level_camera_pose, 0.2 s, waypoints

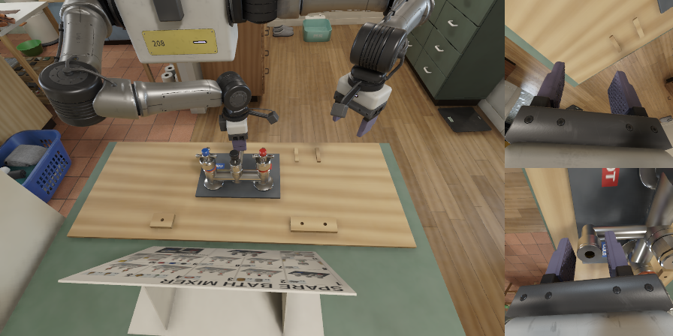R -64 533 530, 0 100 0, 8 0 -100, 42. L 215 402 451, 0 100 0, -61 0 79, 60. Base. Camera 1485, -4 78 62, 100 5 0
R484633383500600500508500400042 L554600363500600500439500579060 B500500500

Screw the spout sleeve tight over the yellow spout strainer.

R484633383500600500508500400036
